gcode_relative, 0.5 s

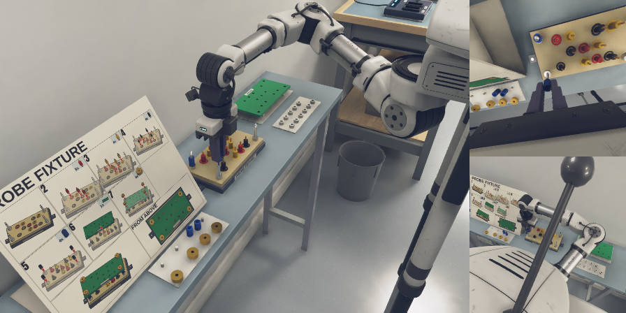R 622 221 105, 1 0 -100, 1 -100 0, 15. Base. Camera 176 874 710, 41 -67 -61, -86 -51 -1

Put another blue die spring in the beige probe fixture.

G91 G1 X0.2 Y0.3 Z-7.1 A0.0 B0.0 C0.0 S0.0
